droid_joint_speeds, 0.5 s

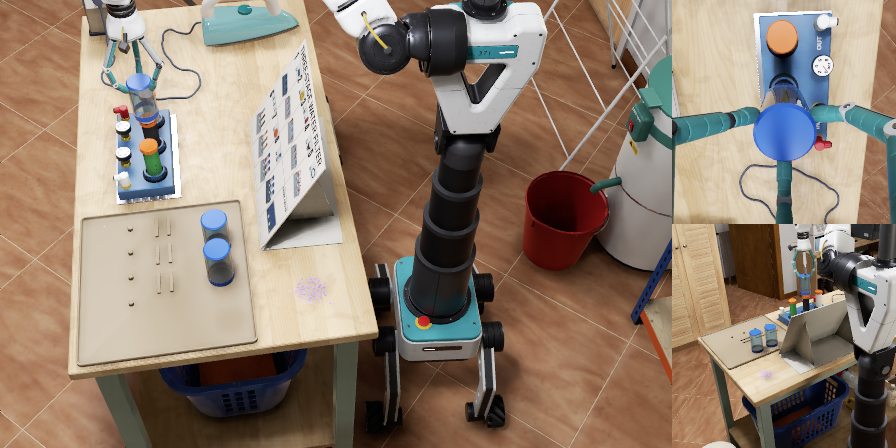R joints 31 147 -116 88 -19 52 -165, -145 -748 1110, 0 0 -100, -43 -90 0, 53, tips 0 -32 199, 29 17 199, -28 16 199. Torso joints 454. Base. Camera 1321 -378 2414, -62 4 -78, 5 100 1

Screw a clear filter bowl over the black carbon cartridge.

[0.13, -0.11, -0.11, 0.04, -0.05, -0.21, 0.03, 0.78, 0.000, 0.000, 0.000, 0.000, 0.000, 0.000, 0.000, 0.000, 0.000, 0.000, 0.000, 0.000, 0.000]
